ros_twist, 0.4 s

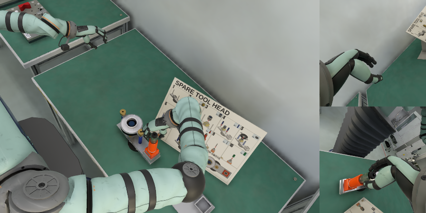R 424 -139 215, 0 0 -100, -72 69 0, 30, tips 13 18 105, 20 61 106, 6 60 105. L 478 288 322, 40 -20 -89, -88 19 -43, 34, tips 13 -16 105, 20 -62 106, 5 -62 105. Base. Camera 88 -429 1080, 42 36 -83, 75 -65 10

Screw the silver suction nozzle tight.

right_twist: {linear: {x: 0.000, y: 0.000, z: -0.001}, angular: {x: 0.00, y: 0.00, z: 0.00}}
right_gripper: {position: 0.007}
right_thumb: {thumb_x: -0.001, thumb_y: 0.011, thumb_z: -0.001}
right_index: {index_x: 0.000, index_y: -0.015, index_z: -0.001}
right_middle: {middle_x: 0.000, middle_y: -0.014, middle_z: 0.000}
left_twist: {linear: {x: 0.001, y: 0.000, z: 0.000}, angular: {x: 0.00, y: 0.00, z: 0.00}}
left_gripper: {position: 0.034}
left_thumb: {thumb_x: 0.000, thumb_y: 0.000, thumb_z: 0.000}
left_index: {index_x: 0.000, index_y: 0.000, index_z: 0.000}
left_middle: {middle_x: 0.000, middle_y: 0.000, middle_z: 0.000}
cmd_vel: {linear: {x: 0.000, y: 0.000}, angular: {z: 0.000}}
